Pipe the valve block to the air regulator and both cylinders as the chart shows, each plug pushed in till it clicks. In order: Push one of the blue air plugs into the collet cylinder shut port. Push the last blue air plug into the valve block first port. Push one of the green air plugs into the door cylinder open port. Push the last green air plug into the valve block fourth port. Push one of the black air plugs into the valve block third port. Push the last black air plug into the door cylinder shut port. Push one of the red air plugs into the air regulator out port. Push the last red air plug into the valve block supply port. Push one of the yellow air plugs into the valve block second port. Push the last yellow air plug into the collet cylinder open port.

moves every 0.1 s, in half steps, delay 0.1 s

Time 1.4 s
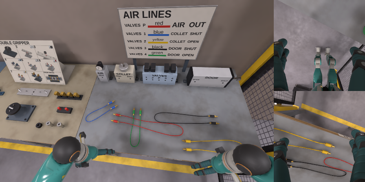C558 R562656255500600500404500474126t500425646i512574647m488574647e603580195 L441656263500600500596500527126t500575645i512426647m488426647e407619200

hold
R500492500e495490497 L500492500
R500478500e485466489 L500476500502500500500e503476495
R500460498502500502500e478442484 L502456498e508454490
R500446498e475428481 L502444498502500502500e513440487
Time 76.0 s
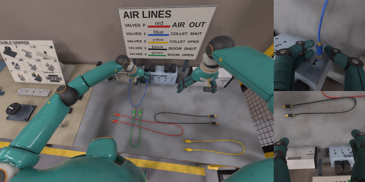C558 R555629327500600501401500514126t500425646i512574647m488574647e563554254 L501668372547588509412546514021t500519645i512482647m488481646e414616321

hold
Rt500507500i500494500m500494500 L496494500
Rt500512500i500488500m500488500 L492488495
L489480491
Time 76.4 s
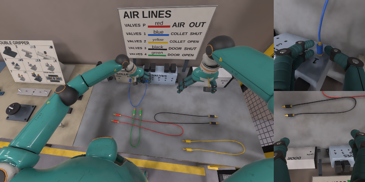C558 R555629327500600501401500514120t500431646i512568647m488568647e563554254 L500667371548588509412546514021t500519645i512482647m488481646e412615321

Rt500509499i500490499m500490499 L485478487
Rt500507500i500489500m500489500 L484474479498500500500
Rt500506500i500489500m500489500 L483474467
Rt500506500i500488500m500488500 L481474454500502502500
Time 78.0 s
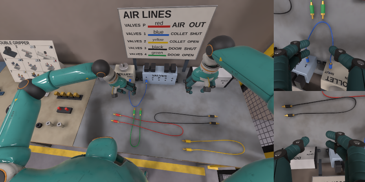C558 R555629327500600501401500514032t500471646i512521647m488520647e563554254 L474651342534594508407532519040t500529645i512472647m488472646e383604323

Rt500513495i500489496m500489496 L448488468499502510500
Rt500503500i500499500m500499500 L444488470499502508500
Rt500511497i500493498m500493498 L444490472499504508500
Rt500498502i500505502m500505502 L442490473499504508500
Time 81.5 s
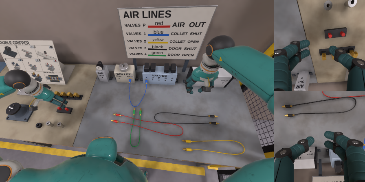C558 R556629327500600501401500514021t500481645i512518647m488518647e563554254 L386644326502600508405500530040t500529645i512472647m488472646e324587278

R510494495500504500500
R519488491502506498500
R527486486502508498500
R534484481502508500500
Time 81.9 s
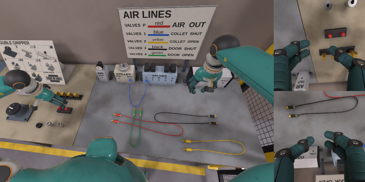C558 R559626325501600502402500517021t500481645i512518647m488518647e565554250 L385644326502600508405500530040t500529645i512472647m488472646e324587278

R538482475504510500500
R542480471504514500500
R547482466504516502500e521502458
R549484462504516502500
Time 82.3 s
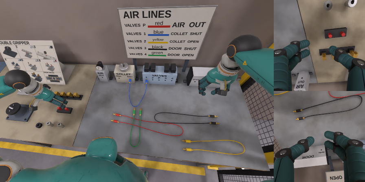C558 R569622319500600505404499527021t500481645i512518647m488518647e570554242 L385644326502600508405500530040t500529645i512472647m488472646e324587278

R547490460504516504500
R545496457502516506500e532522450
R542504455501516508500e532526452 Le500494498
R535512457501516512500e534534450
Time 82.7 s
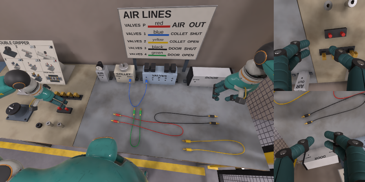C558 R578621310496600508408493538021t500481645i512518647m488518647e577559230 L385644326502600507405500530040t500529645i512472647m488472646e324586278

R527520458501514514500
R517532463499510514500
R504540470497508516500 L502502500
R494546479497506518500
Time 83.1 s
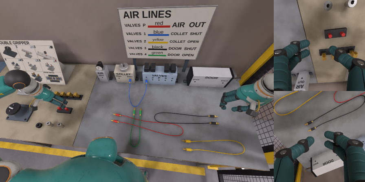C558 R582627302486599509413483546021t500481645i512518647m488518647e586572222 L386644326502600507405500530040t500529645i512472647m488472646e324586278

R479550486497502518500e529568494
R468556498495498518500e528570506
R459564511495498516500e526578522
R448572526495500512500e521586538
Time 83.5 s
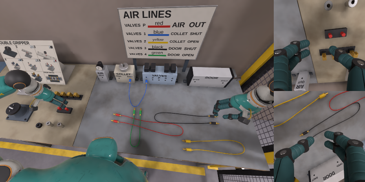C558 R576638300474596506415475547021t500481645i512518647m488518647e590584221 L386644326502600507405500530040t500529645i512472647m488472646e324586278

R435572535495500508500e514584549 Le500500498
R421574542493496508500e505578565
R408552547498490504500e494562574
R396550544496486502500e488560581
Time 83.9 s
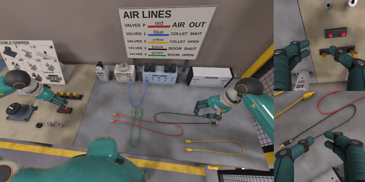C558 R561653308468595502416471546021t500481645i512518647m488518647e594601232 L386643326502600508405500530040t500529645i512472647m488472646e324586278

R390546542496484500500e481550587
R386532541500484496500e473536588
R387522537503482492500e467524590
R387516529505480490500e461514589
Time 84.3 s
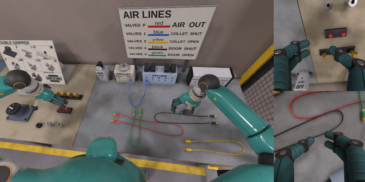C558 R534662318471596496410475534021t500481645i512518647m488518647e587613256 L386644326502600508405500530040t500529645i512472647m488472646e324586278

R392512524505480488500e457508585
R398504520507480487500e454498581
R407502513509480487500e452492575
R415500507509482487500e451486566
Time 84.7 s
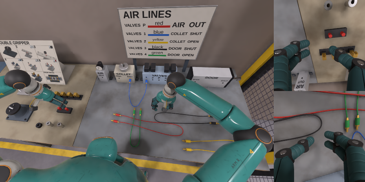C558 R512664323482598496403483519021t500481645i512518647m488518647e577614274 L386644326502600507405500530040t500529645i512472647m488472646e324586278

R423498506509484487500e451482558
R434498503511484487500e454480551
R444500500509486489500e459482543
R452498500509488491500e461482537
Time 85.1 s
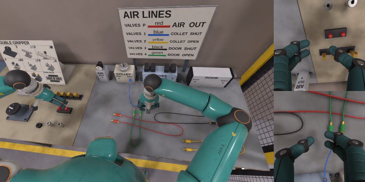C558 R499664323491600501401491507021t500481645i512518647m488518647e569610284 L386644326502600507405500530040t500529645i512472647m488472646e324586278

R460496499509490491500e466482529
R470498498507492492500e472486524
R478498498504494494500e479488516
R486500499502494496500e485494511
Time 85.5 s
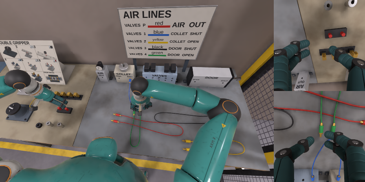C558 R491663323498600506400498500021t500481645i512518647m488518647e561606291 L386644326502600507405500530040t500529645i512472647m488472646e324586278

R494498500e494494504
R498502500
hold
hold
R500502500502502500500
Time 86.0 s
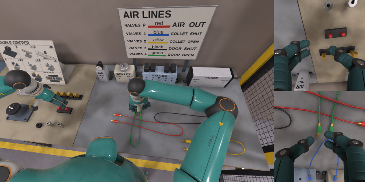C558 R490663323499600507400499498021t500481645i512518647m488518647e560606292 L386644326502600508405500530040t500529645i512472647m488472646e324586278

R500506500
R500516500500504500500
R500522498500506500500
R500524498500506500500
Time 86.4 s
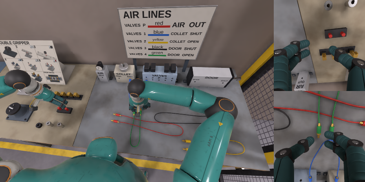C558 R490666324499600507400499501021t500481645i512518647m488518647e560607292 L386644326502600508405500530040t500529645i512472647m488472646e324586278

R500524500500504500500
R500524500500504500500
R500524500
R500524500
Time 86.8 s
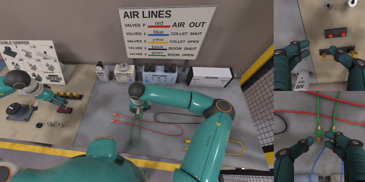C558 R490671323499600508400499504021t500481645i512518647m488518647e560610292 L386644326502600508405500530040t500529645i512472647m488472646e324586278

R500524502
R500524502
R500522500
R500518500
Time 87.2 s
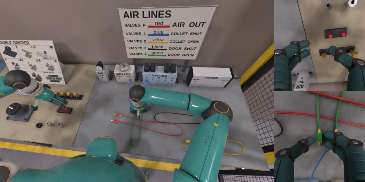C558 R490677323499600507400499504021t500481645i512518647m488518647e560613291 L386644326502600508405500530040t500529645i512472647m488472646e324586278

R500514500
hold
hold
Rt500504500i500496500m500496500
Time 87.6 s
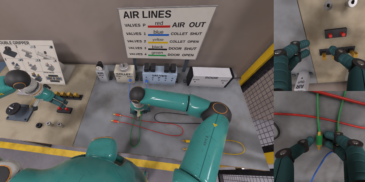C558 R490678324499600508400499504021t500481645i512518647m488518647e560614291 L386644326502600508405500530040t500529645i512472647m488472646e324586278

Rt500505500i500495500m500495500
Rt500505500i500495500m500495500
Rt500505500i500495500m500495500
Rt500505500i500495500m500495500
Rt500501500i500499500m500495500
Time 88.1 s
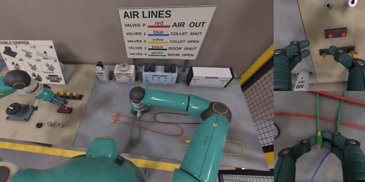C558 R490678323499600508400499504011t500486645i512514647m488513647e560614291 L386644326502600508405500530040t500529645i512472647m488472646e324586278

Rt500501499i500498499m500499499
Rt500505498i500496498m500497498
Rt500508497i500494498m500496498
hold
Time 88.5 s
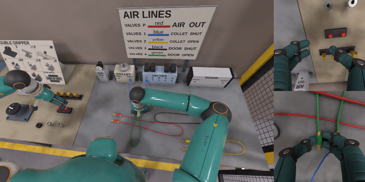C558 R490678323499600508400499504009t500486646i512513647m488511647e560614291 L386644326502600508405500530040t500529645i512472647m488472646e324586278

Ri500494498
Rm500495498
hold
hold
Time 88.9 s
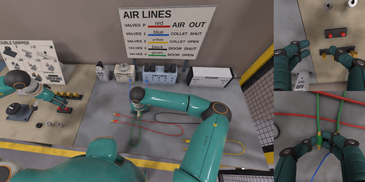C558 R490678323499600508400499504008t500487645i512513647m488511647e560614291 L386644326502600508405500530040t500529645i512472647m488472646e324586278

hold
R500502500
R500504500
hold
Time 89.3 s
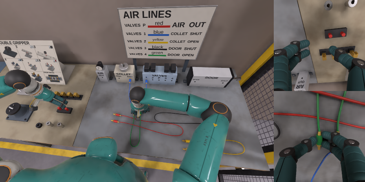C558 R490678324499600508400499504007t500487645i512513647m488511646e560614291 L386644326502600508405500530040t500529645i512472647m488472646e324586278

R500504500
hold
hold
hold
R500498500
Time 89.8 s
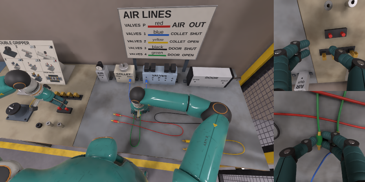C558 R490678324499600508400499504007t500487645i512513647m488511646e560615291 L386644326502600508405500530040t500529645i512472647m488472646e324586278

R500492500
R500486500
R500484500
R500486500
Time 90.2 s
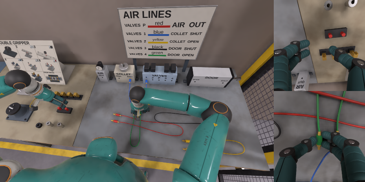C558 R490677323499600508400499504007t500487645i512513647m488511646e560614291 L386644326502600508405500530040t500529645i512472647m488472646e324586278

R500486500
hold
hold
R500500500
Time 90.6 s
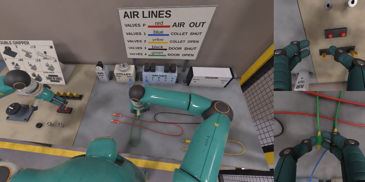C558 R490674323499600508400499504007t500487645i512513647m488511646e560612291 L386644326502600508405500530040t500529645i512472647m488472646e324586278

hold
hold
hold
E498500
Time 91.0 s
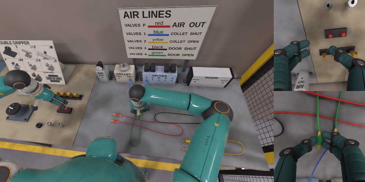C558 R490674323499600508400499504007t500487645i512513647m488511646e560612292 L386644326502600508405500530040t500529645i512472647m488472646e324586278

E482501
E452502
E418504
E392505
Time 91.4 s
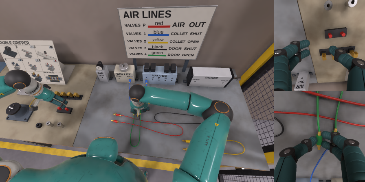C558 R490674323499600508400499504007t500487645i512513647m488511646e560612292 L386644326502600508405500530040t500529645i512472647m488472646e324586278

E381506
E387505
E411504
E446503
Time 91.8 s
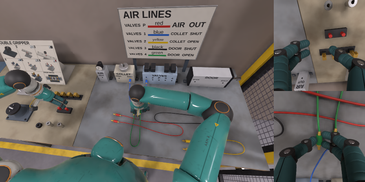C558 R490674323499600508400499504007t500487645i512513647m488511646e560612292 L386644326502600508405500530040t500529645i512472647m488472646e324586278

Rm500496499
hold
hold
hold
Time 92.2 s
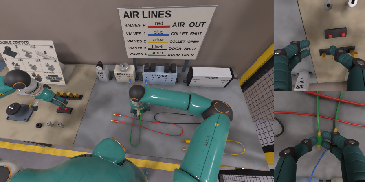C558 R490674323499600508400499504007t500487645i512513647m488511647e560612292 L386644326502600508405500530040t500529645i512472647m488472646e324586278

hold
hold
R507498502
R516494505
R529490508
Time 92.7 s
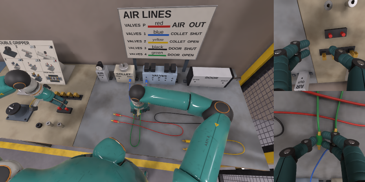C558 R490674324499600508400499504007t500487645i512513647m488511647e560612291 L386644326502600508405500530040t500529645i512472647m488472646e324586278

R539488508
R549484511500502500500
R557482514
R562486518
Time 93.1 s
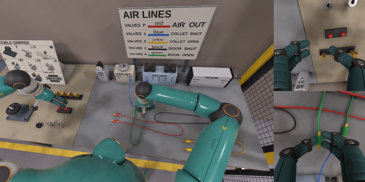C558 R500671326499600508400499505007t500487645i512513647m488511647e567609286 L386644326502600508405500530040t500529645i512472647m488472646e324586278

R563490520
R563492517
R565496516
R565498516e527484469
